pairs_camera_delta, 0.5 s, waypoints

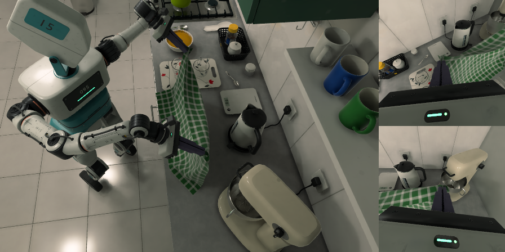R 42 93 963, 77 36 52, -6 86 -50, 3. L -20 -369 1245, 69 52 50, -27 83 -50, 3. Camera 1237, 5 -50 -86

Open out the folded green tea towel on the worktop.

R: position x=-125 y=-40 z=-107 rotation rx=+0.5 ry=-6.4 rz=-10.0 grip=+2 | L: position x=-98 y=-37 z=-88 rotation rx=-5.8 ry=+21.8 rz=+24.3 grip=+3
